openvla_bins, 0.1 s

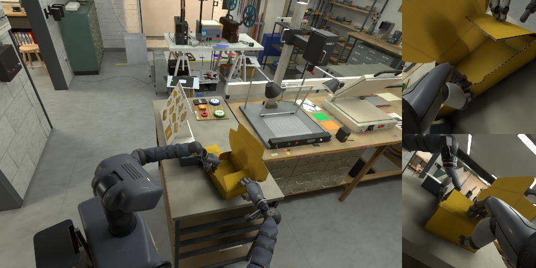R 208 285 1137, -30 16 94, -22 -97 9, 51, tips 15 14 124, 22 80 125, 4 80 125, -12 80 122, -27 82 110. L 61 213 1254, -6 77 63, -93 19 -32, 0, tips 15 -36 123, 20 -48 125, 4 -47 124, -12 -47 122, -28 -49 109. Base. Camera 1860, 8 -77 -63

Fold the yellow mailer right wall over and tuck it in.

128 128 128 128 128 128 133 128 128 128 128 128 128 128 128 128 128 128 128 128 128 128 128 128 128 128 128 128 0 128 128 128 128 128 128 128 128 128 128 128 128 128 128 128 128 128 128
